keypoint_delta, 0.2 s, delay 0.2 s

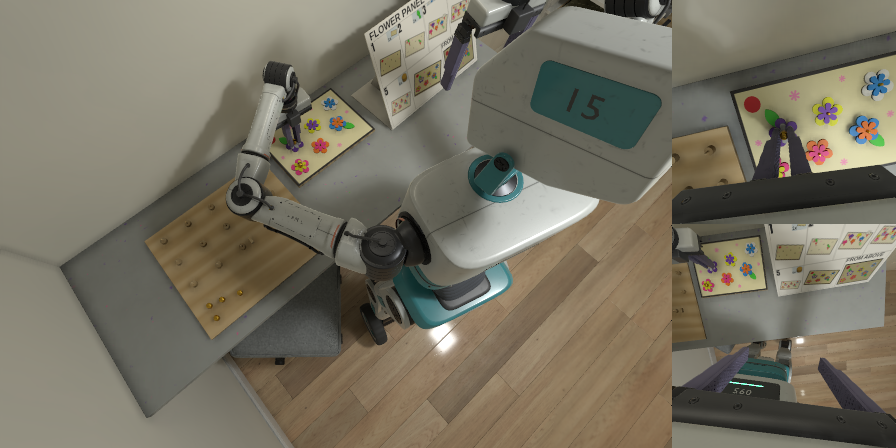R 277 557 546, 0 100 0, 90 0 43, 128. L -146 889 609, 0 100 1, 81 0 58, 14. Base. Camera 930, -2 94 35, 100 2 0

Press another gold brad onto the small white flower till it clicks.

R500500500 L500509500495500495506500503
